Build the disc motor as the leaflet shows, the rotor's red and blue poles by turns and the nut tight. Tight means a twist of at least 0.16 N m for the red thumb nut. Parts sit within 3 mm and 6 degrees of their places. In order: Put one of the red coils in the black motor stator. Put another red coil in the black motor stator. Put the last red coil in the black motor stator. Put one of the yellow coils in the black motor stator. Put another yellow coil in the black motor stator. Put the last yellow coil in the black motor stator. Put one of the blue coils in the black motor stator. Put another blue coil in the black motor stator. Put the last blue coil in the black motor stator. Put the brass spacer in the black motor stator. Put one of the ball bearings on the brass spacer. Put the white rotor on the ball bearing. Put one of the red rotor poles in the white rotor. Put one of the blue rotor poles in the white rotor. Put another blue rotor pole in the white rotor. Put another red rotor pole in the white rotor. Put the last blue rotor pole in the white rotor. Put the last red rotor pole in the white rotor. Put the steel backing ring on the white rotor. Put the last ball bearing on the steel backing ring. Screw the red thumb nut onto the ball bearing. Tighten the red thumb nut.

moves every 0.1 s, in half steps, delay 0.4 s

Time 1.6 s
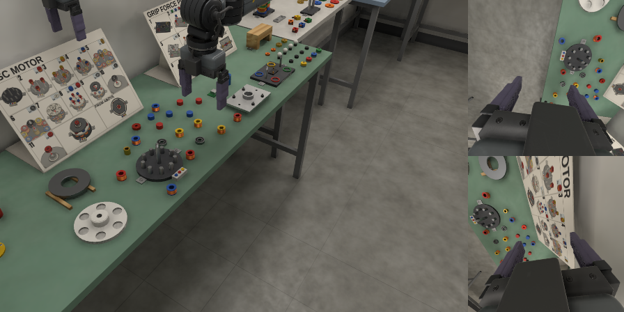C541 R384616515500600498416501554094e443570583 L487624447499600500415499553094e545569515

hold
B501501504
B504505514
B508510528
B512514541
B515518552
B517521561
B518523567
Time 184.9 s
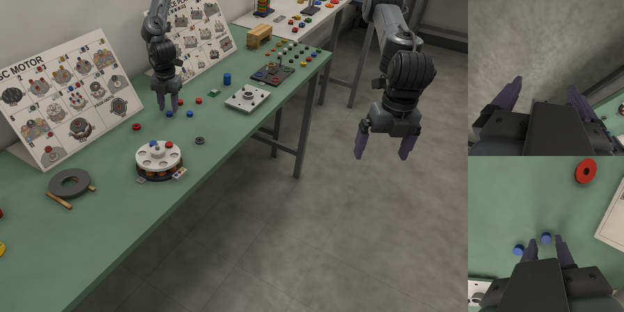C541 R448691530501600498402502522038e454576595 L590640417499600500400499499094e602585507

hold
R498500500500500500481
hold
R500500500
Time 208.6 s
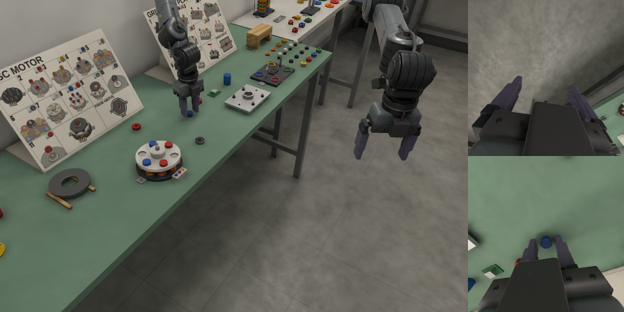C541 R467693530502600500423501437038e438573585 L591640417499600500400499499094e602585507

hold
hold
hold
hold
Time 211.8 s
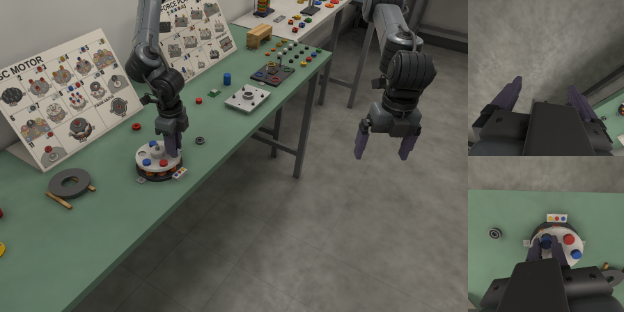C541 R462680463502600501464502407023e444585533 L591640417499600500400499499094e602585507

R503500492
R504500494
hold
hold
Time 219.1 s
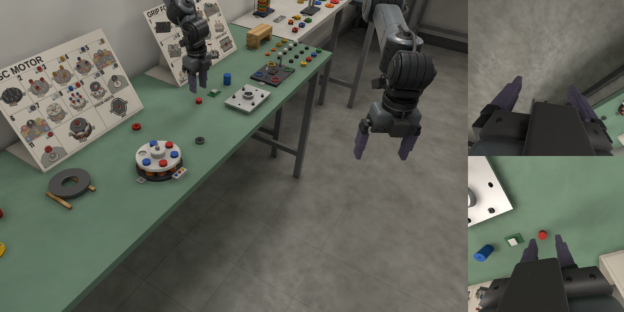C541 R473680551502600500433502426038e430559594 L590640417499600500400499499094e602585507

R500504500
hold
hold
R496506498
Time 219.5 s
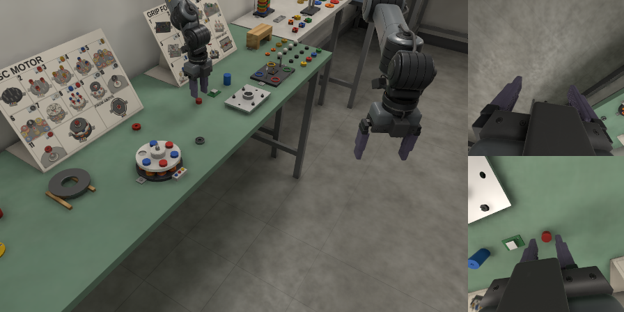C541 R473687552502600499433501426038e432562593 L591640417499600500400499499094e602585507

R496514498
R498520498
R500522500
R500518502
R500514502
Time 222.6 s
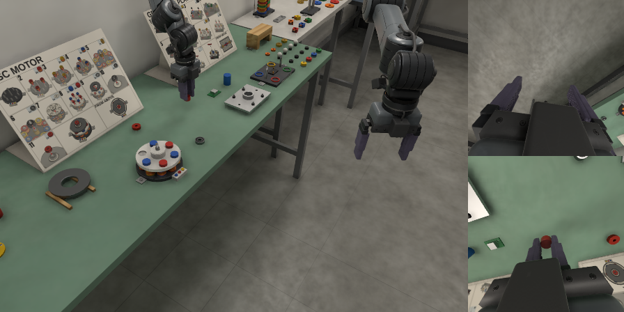C541 R462678531502600500439501421023e427563584 L590640417499600499400499499094e602585507

R461496424500490500500
R461498422500490500500
R461498418500488500500
R461498414500488500500
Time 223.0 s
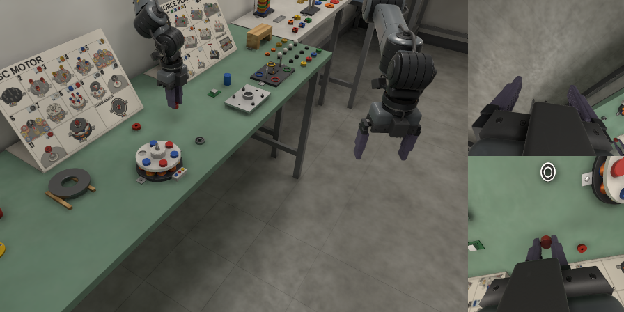C541 R454675513502600500444501417023e425567573 L590640417499600499400499499094e602585507

R460496412500488500500
R461496414500488502500
R467498418500490502500
R481500421500492500500
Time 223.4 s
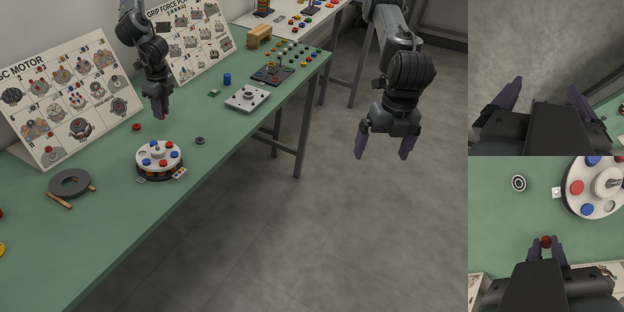C541 R445674495502600500452501412023e425572559 L590640417499600499400499499094e602585507

R495504424500494500500
R502514440
R505522458
R503526480
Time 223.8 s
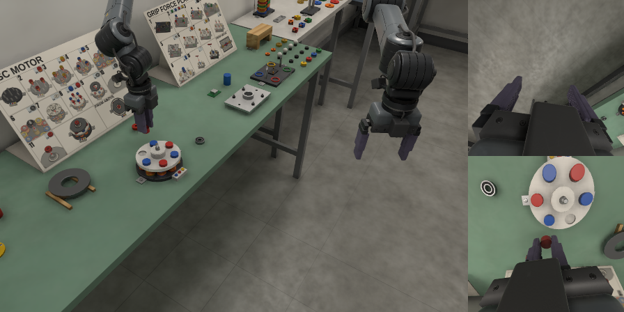C541 R437674476502600501459501409023e427574543 L590640417499600499400499499094e602585507

R502524494
R500514500
hold
R500500500500498500500
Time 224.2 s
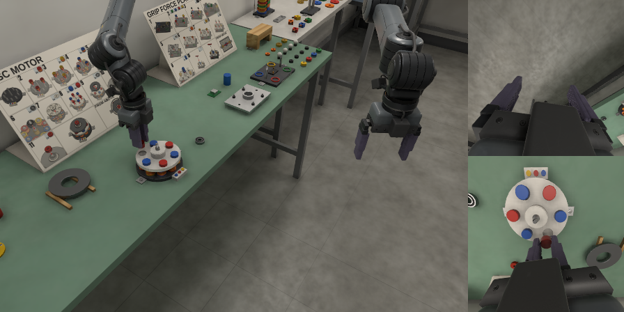C541 R438677465502600501461502408023e432577532 L591640417499600499400499499094e602585507

hold
hold
R502500500
R506502500
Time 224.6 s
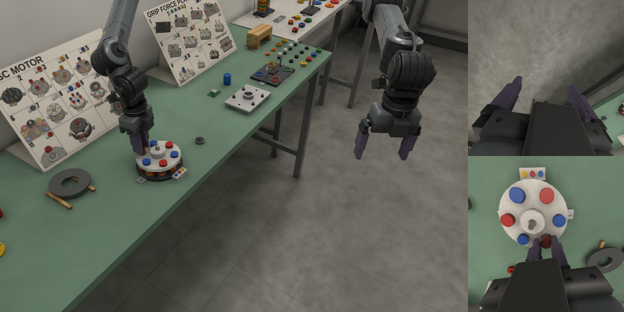C541 R438680464502600501461501408023e433577532 L590640417499600500400499499094e602585507

R504504500
R502504500
R500504500
R500504500
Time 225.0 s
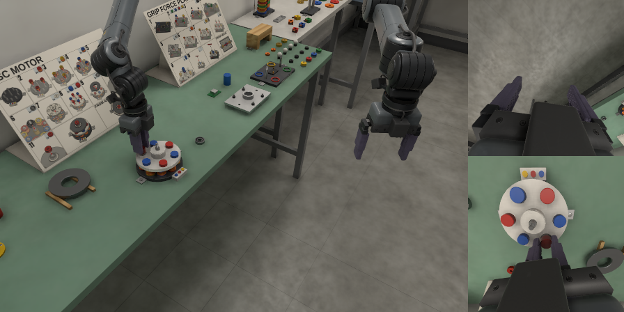C541 R438680464502600501462501408023e433577532 L590640417499600500400499499094e602585507

R500504498
R498504498
hold
hold
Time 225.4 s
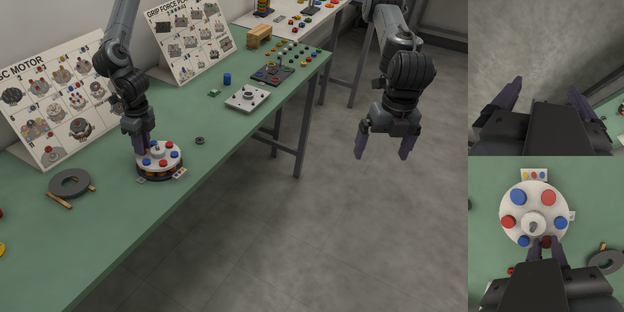C541 R438681464502600501462501408023e434577532 L590640417499600500400499499094e602585507

R500500502
R498498502
R498500502
hold
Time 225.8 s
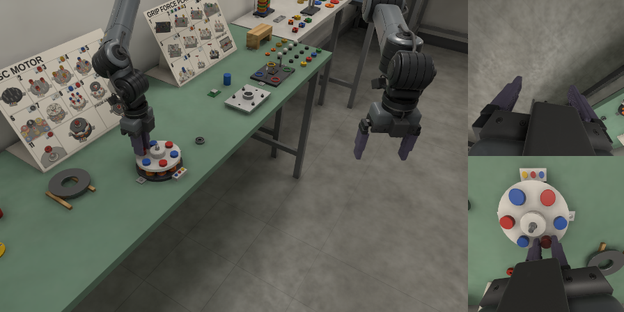C541 R438682464502600501462501408023e434577531 L590640417499600500400499499094e602585507

R500502500
R500504500
hold
hold
hold
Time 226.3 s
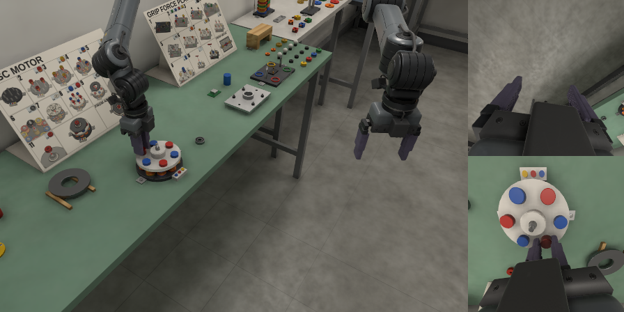C541 R438681464502600501462501408023e434577532 L590640417499600500400499499094e602585507

R500502500
R500504500
R500504500
R500506500
hold
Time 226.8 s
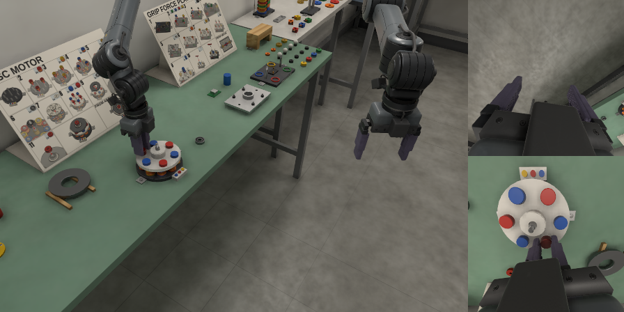C541 R438682464502600501462501408023e434578531 L590640417499600500400499499094e602585507

hold
R500500500
R500498500500500500514
R500498500500500500507
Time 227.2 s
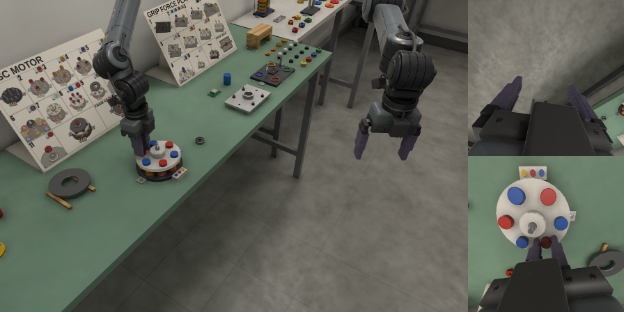C541 R438683464502600501462501408023e434578531 L590640417499600500400499499094e602585507

hold
hold
hold
hold
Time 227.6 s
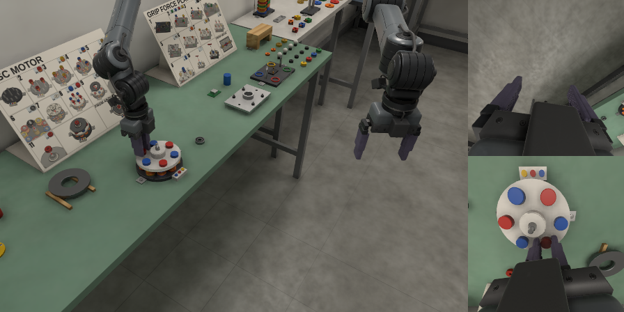C541 R438683464502600501462501408023e434578531 L590640417499600500400499499094e602585507

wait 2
R500498500
R502492500
R502484500
R500472500
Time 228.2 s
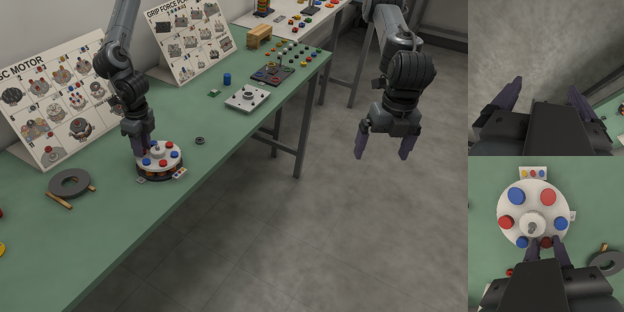C541 R438683464502600501462501408030e434578531 L590640417499600500400499499094e602585507

R500466498
R500466498
R500470500
R500476502
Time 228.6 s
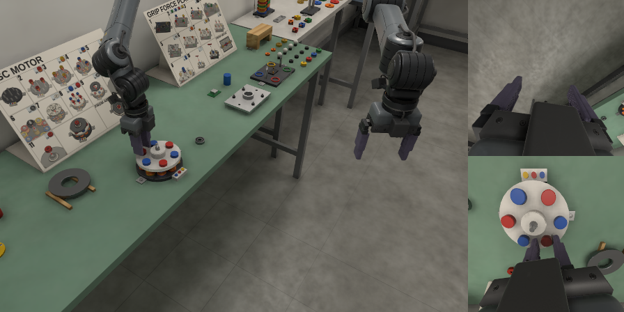C541 R438679464501600501462501408030e433577532 L591640417499600500400499499094e602585507

R500484502
R500492500
hold
hold
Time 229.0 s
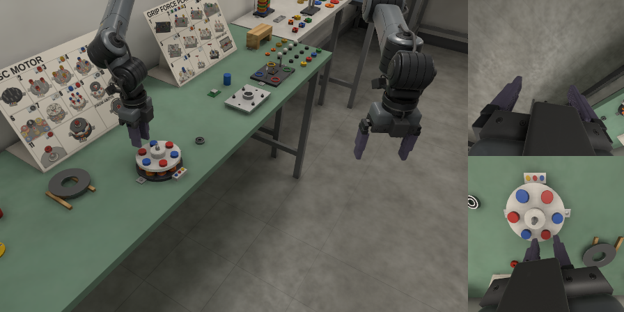C541 R438672464501600501462501407030e430575534 L590640417499600500400499499094e602585507

hold
R488498495500502500500
R471494490500504500519
R453490483500504500500
R441490478500504500500
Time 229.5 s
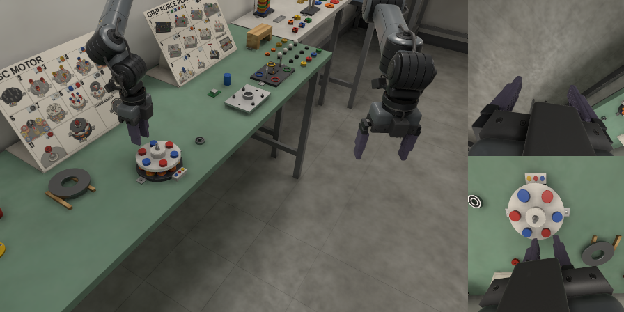C541 R438671464502600501462501408030e430575534 L590640417499600500400499499094e602585507

R434490474500506500500
R430488472500508500500
R426486471500508500500
R424484469500508500500
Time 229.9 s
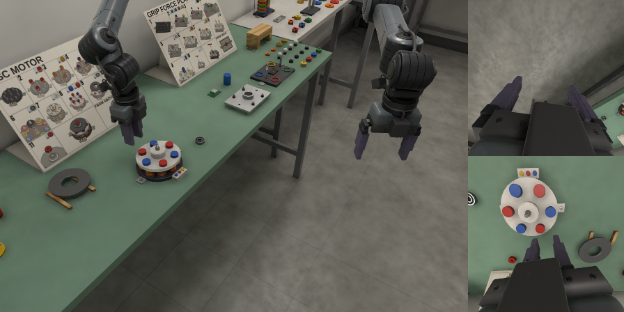C541 R430670462502600501460501409042e428573530 L591640417499600500400499499094e602585507

R426486467500506500500
R428488468500506502500
R438488474498506502500
R449492483500504500500
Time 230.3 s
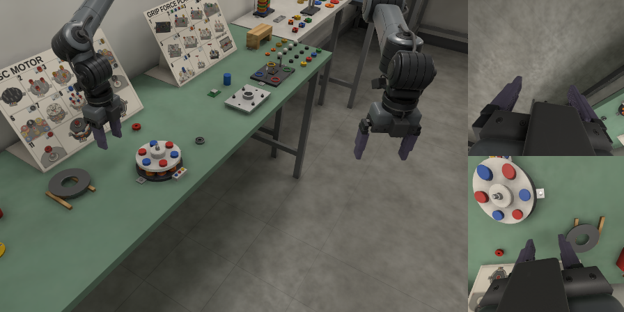C541 R415667455502600501454502411049e427568521 L590640417499600499400499499094e602585507

R461496488500504500500
R475496490
R488500497
hold
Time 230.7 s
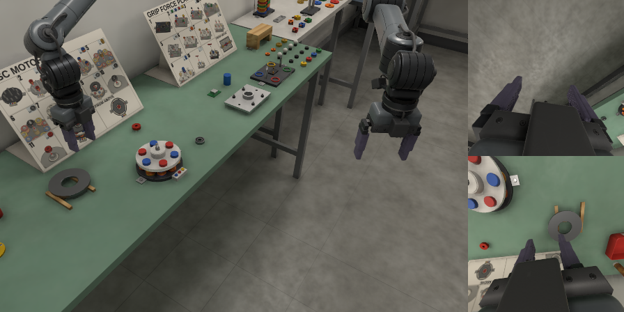C541 R400664449502600500451501413049e429561507 L590640417499600499400499499094e602585507

hold
hold
hold
R498508500e500512504 L500508500e500508500
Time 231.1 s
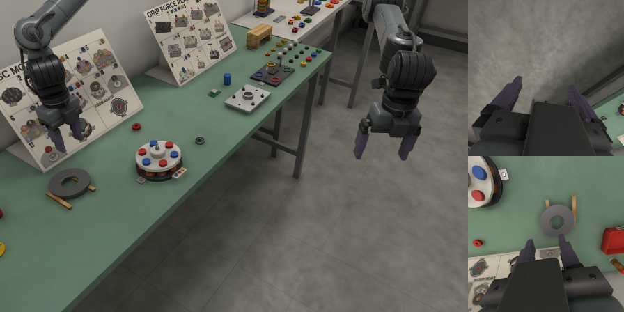C541 R395664448502600500449501414049e431558503 L590640417499600499400499499094e602585507

R500524500e500528504 L500524500e500524500
R502540502e502538500 L500540502e500538500
R500550500e507538490 L500548500e500542500
R500550498e507538488 L500550500e500540500
R500544498e506538494 L500544500e500540500
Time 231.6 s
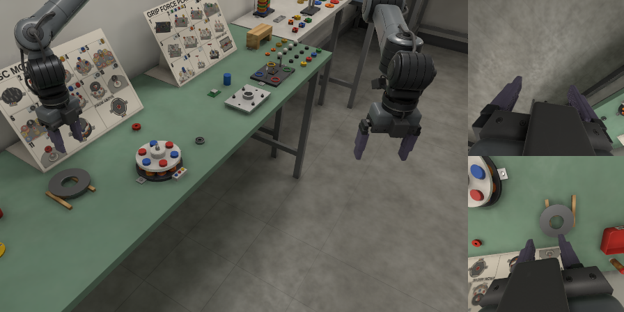C541 R395665447502600500449501414049e431561503 L590642417499600499400499499094e602587507

R498536500e498538500 L500538500e500540500
R498538500e500540500 L500540500e500540500
R500540500e500540500 L500540500e500540500
R502534500e497542508 L500534500e500540500
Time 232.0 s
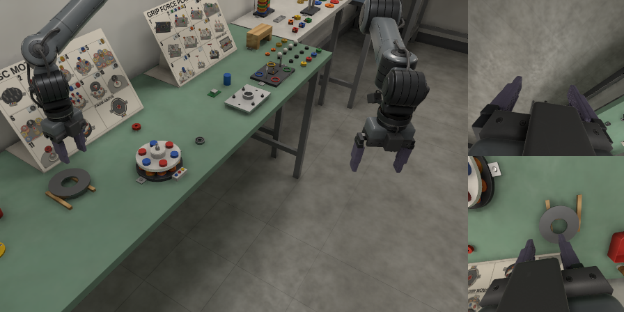C541 R395676448502600500449501414049e432570501 L591652417499600500400499499094e602596507

R498520500e489538517 L500520500e500534500
hold
hold
hold
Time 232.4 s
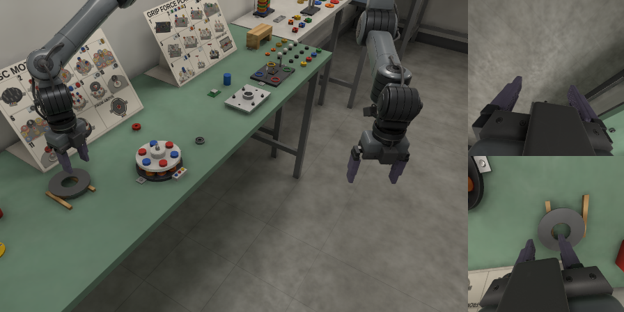C541 R395685448502600500449501414049e431579502 L591661417499600500400499499094e602605507

hold
hold
R502504500 L500500500
R502508498
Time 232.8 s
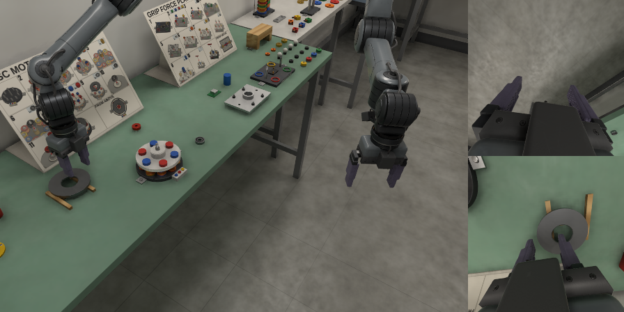C541 R395686448502600500449501414049e430581503 L590662417499600500400499499094e602607507

R502514498
R502518500
R502518500e509504491
R502518502
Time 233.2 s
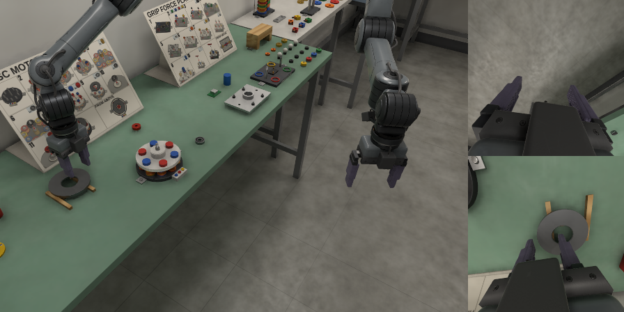C541 R395687448502600500449501414049e431581502 L590662417499600500400499499094e602607507

R500514504
R500508500
Re502504504
hold
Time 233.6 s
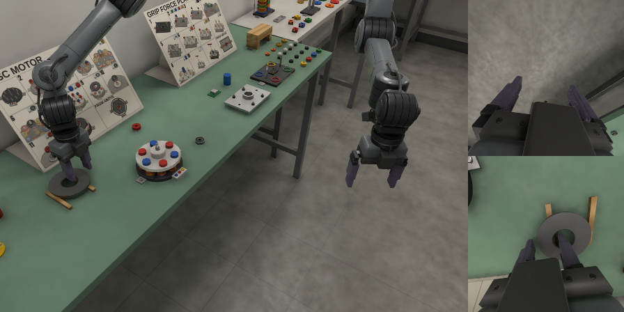C541 R396691448502600500449501414049e434581499 L590663417499600500400499499094e602608507

hold
hold
R496502500
R494502500500500500479e500502500
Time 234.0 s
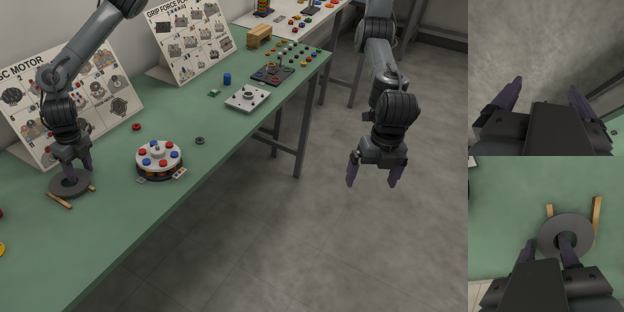C541 R396692448502600500449501414049e434581499 L591662417499600500400499499094e602607507

hold
hold
hold
hold
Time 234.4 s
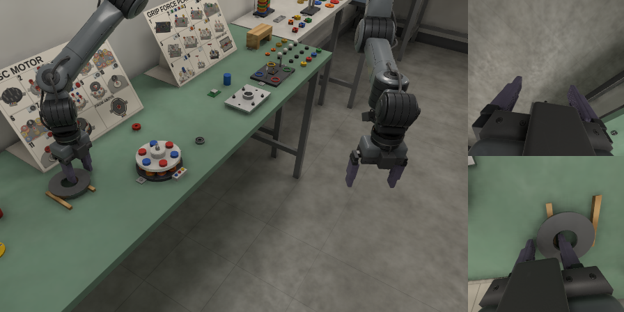C541 R395692448502600500449501414049e434581499 L590663417499600500400499499094e602607507

hold
hold
hold
R500496500
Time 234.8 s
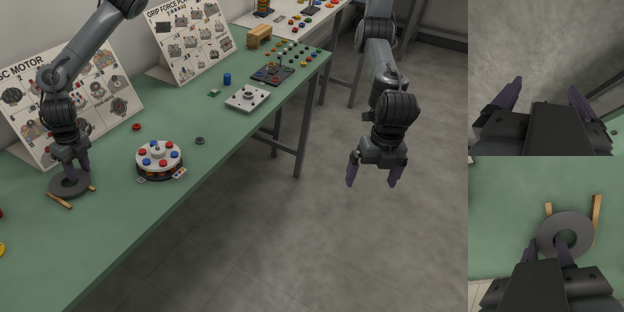C541 R395692448502600500449501414037e434581500 L590663417499600500400499499094e602608507

R498494498e497506510
R496490496
R498488496
R496486494
R496488496
hold
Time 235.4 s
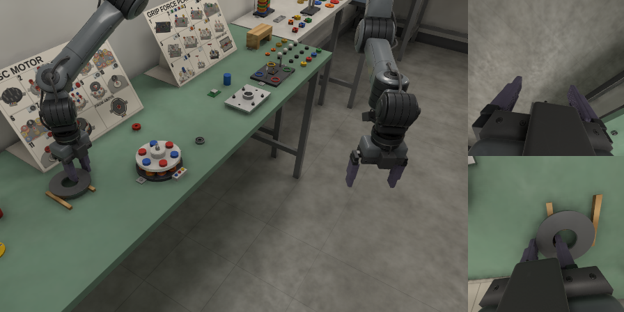C541 R395692448503600501449502414037e434582501 L591662417499600500400499499094e602607507

R498494498
hold
hold
hold
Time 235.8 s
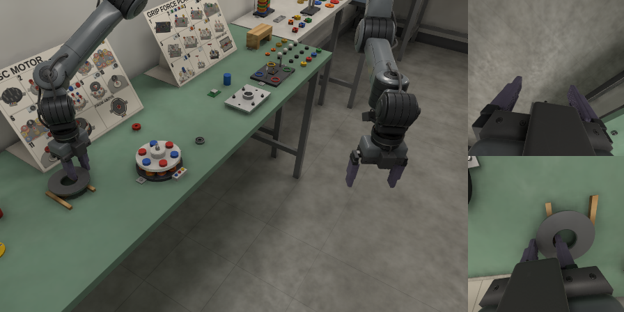C541 R395690448502600501449502414037e433583502 L591663417499600500400499499094e602607507

hold
R496496494498500502500
Re504500496
R496498496e504498496
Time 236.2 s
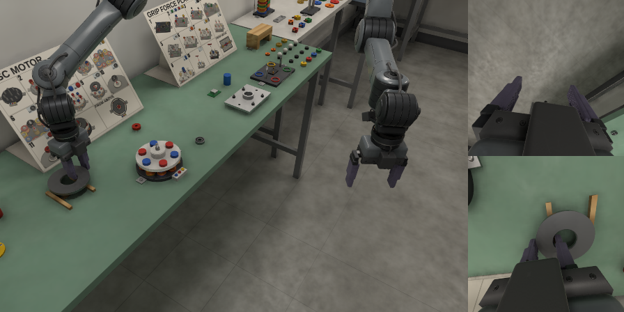C541 R395689448502600501449502414037e432583503 L591663417499600500400499499094e602607507

Re504500498
Re500502500
Re500504502
Re500504502
Re500504500
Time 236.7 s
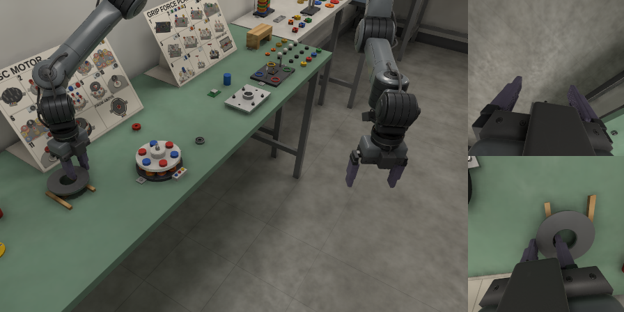C541 R395689447502600501449501414037e433582502 L591662417499600500400499499094e602607507

R498494498 L500496500
R498482496e498488504 L498484500e500488500
R496466498e500468500 L498468498e500468500
R498450496e498460504 L498454496e500458498
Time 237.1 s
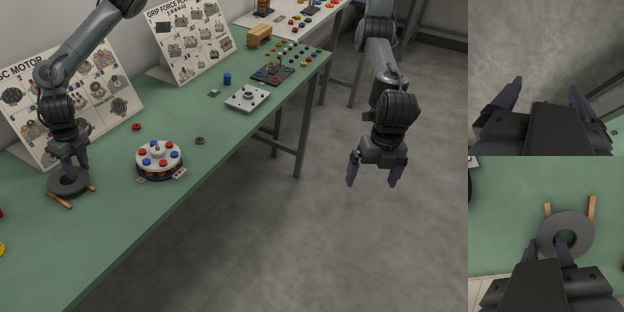C541 R395689447502600500449501414037e433582502 L591663417499600500400499499094e602607507

R498444496e493462512 L500448498e500458500
R498450498e497464508 L500452502e500460500
R498456500e500462504 L500458500e500460500
R498458498e500462502 L500460500e500460500
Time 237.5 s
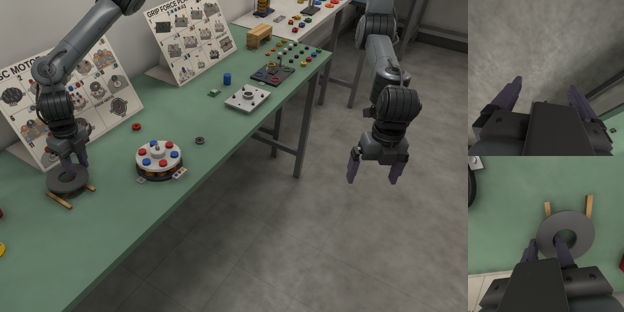C541 R395684447502600500449501414037e432576503 L591657417499600499400499499094e602601507

R498462498e502462500 L500464498e500460500
R498474498e507462492 L498476500e500462500
Re507480492
Re502498498
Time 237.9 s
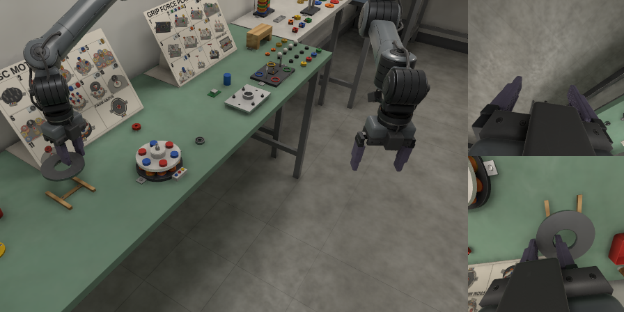C541 R395673447502600501449501414037e432567504 L591647417499600500400499499094e602592507

Re500506502
Re498504502
Re500502502
Re500502502
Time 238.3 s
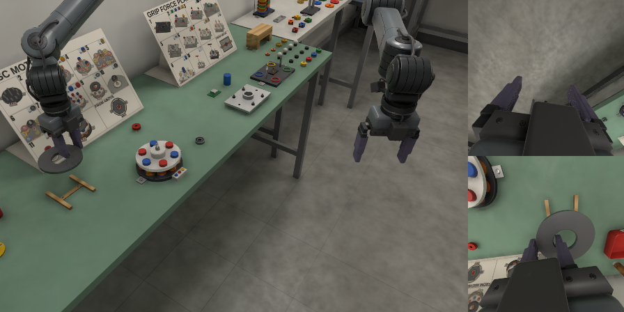C541 R395670447502600501449501414037e433562502 L591643417499600500400499499094e602587507

Re500502502
R500496498e498508506
R510496501498498500500
R523498509498496500500
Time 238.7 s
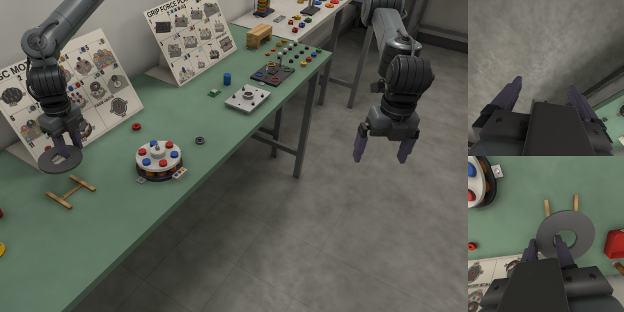C541 R395669447502600501449501414037e433562502 L591642417499600500400499499094e602587507

R539500518500492500500
R551500521500490500500
R562498524500490500500e500540566
R564496528498490500500
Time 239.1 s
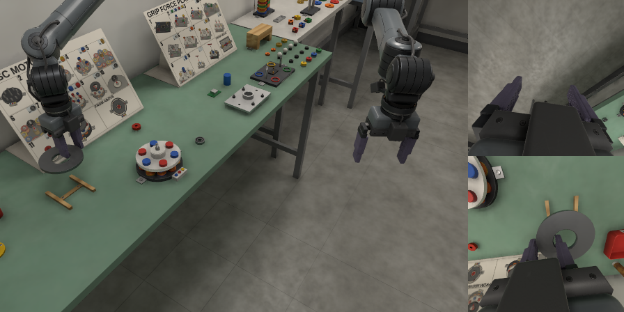C541 R396669448502600500450501413037e432566507 L591642417499600500400499499094e602587507

R564494528498488500500
R562492528500488500500
R562494526500488500500
R566496528498488498500
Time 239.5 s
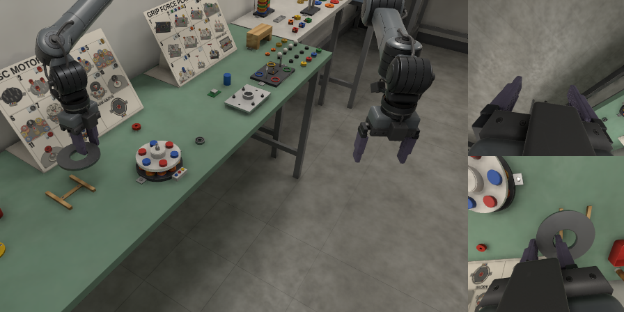C541 R409669453501600501457501410037e431574522 L591642417499600500400499499094e602587507

R564496530498488498500
R562496530500488500500
R564496526500488500500
R566498526500488500500 L500500498
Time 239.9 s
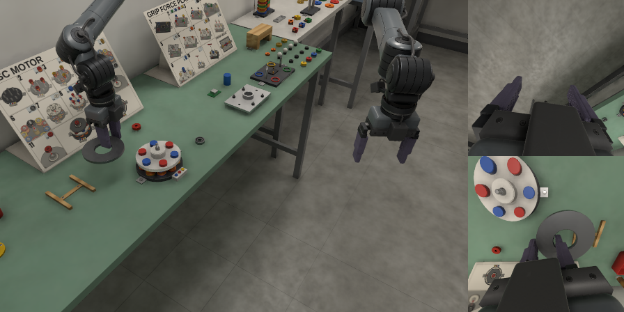C541 R423669460501600501465501406037e432578532 L591642417499600500400499499094e602587507

R562498526498490500500
R556498525498490500500
R545500521500492500500e515514517
R535504514500494500500
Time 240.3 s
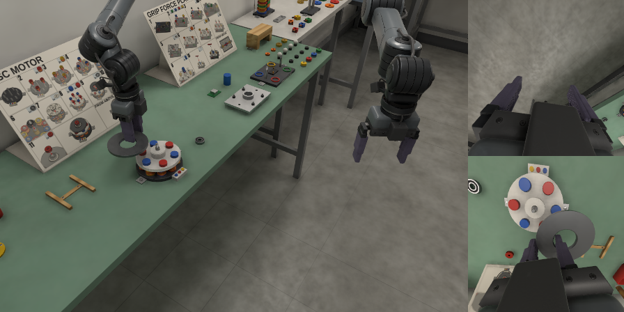C541 R438669466501600501474501403037e434581539 L591642417499600500400499499094e602587507

R518512507
R504514502
R498506498
hold
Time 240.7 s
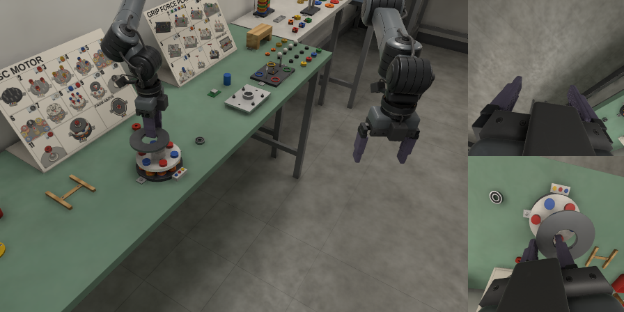C541 R449669471501600501480501402037e437584543 L591643417499600500400499499094e602587507

hold
hold
hold
hold
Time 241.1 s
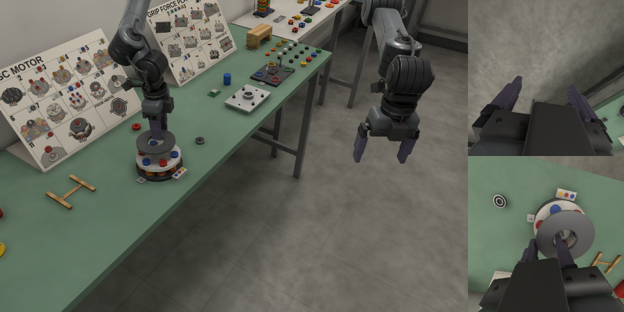C541 R451672472501600501481501402037e437584544 L591643417499600500400499499094e602587507

R502496500
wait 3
R500498500
R500502500
R500506500
R500506498
R500506498
